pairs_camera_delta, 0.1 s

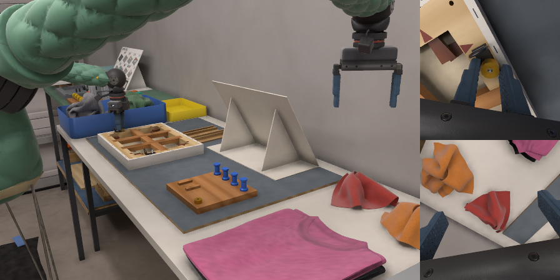R 348 -87 918, 4 95 31, -98 -2 20, 110. L -388 -58 1770, 4 95 30, 21 -30 93, 25. Base. Camera 530, -4 -95 -30

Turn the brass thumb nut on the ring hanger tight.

R: position x=+0 y=+0 z=+0 | L: position x=-1 y=+0 z=+1 rotation rx=+0.0 ry=+0.1 rz=+0.0 grip=-12 | base forward=+0 left=+0 turn_left=+0.0
